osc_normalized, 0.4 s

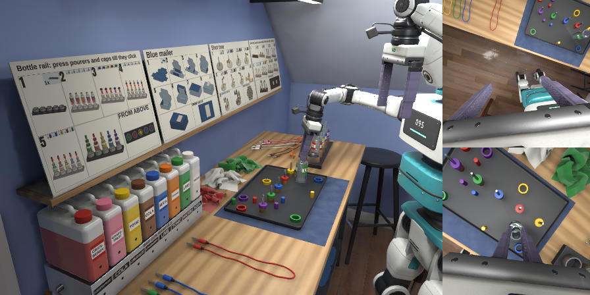R 459 -274 1018, 17 0 -98, 0 -100 0, 25. L 331 172 1338, 0 0 -100, 0 -100 0, 128. Base. Camera 782 1085 1548, 2 -94 -34, -100 -2 0

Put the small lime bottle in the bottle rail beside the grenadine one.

[-0.001, 0.005, 0.084, 0.000, 0.000, 0.000, 0.80, 0.000, 0.000, 0.000, 0.000, 0.000, 0.000, -1.00, 0.000, 0.000, 0.000]
